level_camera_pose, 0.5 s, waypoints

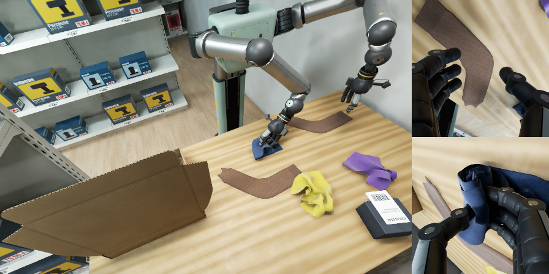R 203 756 592, -56 78 -28, 71 62 32, 9, tips 0 -13 144, 23 11 145, 0 14 146, -23 11 146. L 604 625 687, 0 100 0, -42 0 -91, 50, tips 0 35 145, 23 -33 147, 0 -33 146, -23 -33 147. Base. Camera 805, -9 74 66, 99 12 0
R551689398444578472571562532009t500500500i500500500m500500500r500500500 L651656422500600500458500409050t500500500i500500500m500500500r500500500 B500500500

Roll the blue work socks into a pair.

R555690400452584475576554535023t500491501i500508501m500504500r500509501
